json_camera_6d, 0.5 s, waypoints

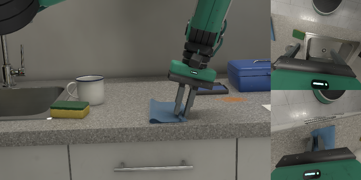R 119 53 1011, -23 95 21, -97 -22 -7, 14. L -330 -181 1005, 4 97 23, -100 4 2, 110. Camera 1221, -4 -97 -23
{"right": {"position": [0.119, 0.053, 1.011], "rotation": [0.017, 0.218, -0.976, -0.973, -0.220, -0.066], "gripper": 0.014}, "left": {"position": [-0.330, -0.181, 1.005], "rotation": [-0.007, 0.227, -0.974, -0.999, 0.038, 0.016], "gripper": 0.110}}

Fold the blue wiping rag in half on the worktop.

{"right": {"position": [0.130, 0.057, 1.002], "rotation": [0.014, 0.219, -0.976, -0.999, 0.046, -0.004], "gripper": 0.014}, "left": {"position": [-0.330, -0.181, 1.005], "rotation": [-0.007, 0.227, -0.974, -0.999, 0.038, 0.016], "gripper": 0.110}}
